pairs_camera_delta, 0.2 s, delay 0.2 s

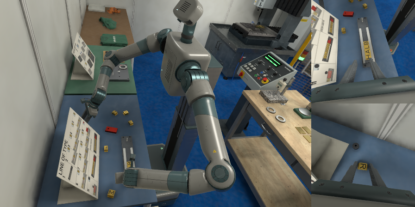R -503 137 1337, -57 74 37, -41 -64 65, 45. L -150 382 1028, -22 32 92, 97 -2 24, 46. Camera 1910, 14 -75 -64

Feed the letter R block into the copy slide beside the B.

R: position x=+0 y=+0 z=+0 rotation rx=+0.0 ry=-0.3 rz=+0.3 grip=-30 | L: position x=+0 y=+0 z=+0
